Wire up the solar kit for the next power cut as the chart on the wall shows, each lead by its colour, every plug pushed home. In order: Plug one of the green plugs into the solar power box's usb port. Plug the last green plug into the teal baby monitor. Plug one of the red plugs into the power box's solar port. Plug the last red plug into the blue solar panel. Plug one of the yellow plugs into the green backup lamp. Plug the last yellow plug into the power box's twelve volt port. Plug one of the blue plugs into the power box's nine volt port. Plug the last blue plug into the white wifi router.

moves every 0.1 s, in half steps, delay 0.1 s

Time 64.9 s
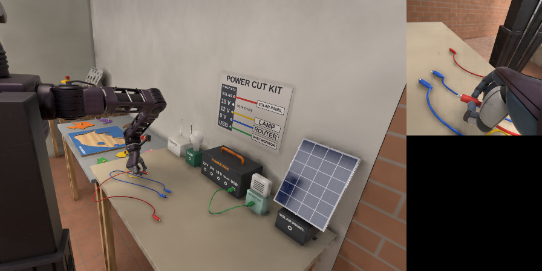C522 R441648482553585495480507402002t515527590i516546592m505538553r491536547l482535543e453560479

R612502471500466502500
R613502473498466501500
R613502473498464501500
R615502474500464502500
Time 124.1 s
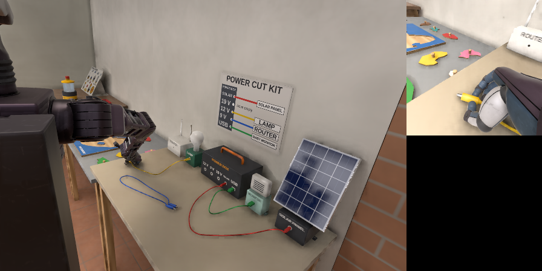C522 R411661530454585525551503586001t515528589i516548591m506536559r492534553l483533548e445578457

R498478500r500500498l500500498
R500462500
R500444498m500501499r500501499l500501499
R500438498
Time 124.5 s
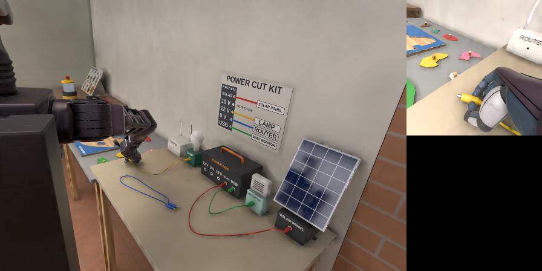C522 R410658530454585525551503586002t514528590i515549592m506536557r492534551l482533546e446576458

R499446498
R499462498
Rt501503499i501496499
hold
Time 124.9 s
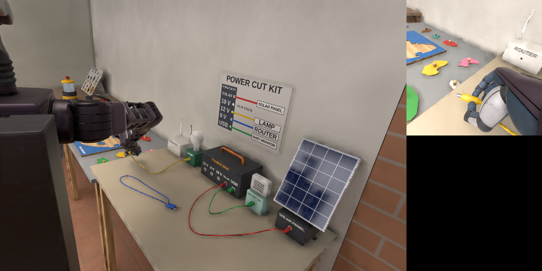C522 R411648530454585525551503586002t514528590i515549592m506537556r492534550l482534545e451568459

hold
hold
R508496494500504502500
R517496490500512502500
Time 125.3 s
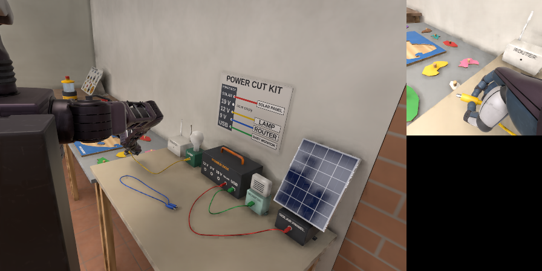C522 R411647530454585525551503586002t515527591i516548592m506537556r492534550l482534545e451568459

R530494485499520504500
R541492481499528504500
R555488474499536504500
R565486468497544505500
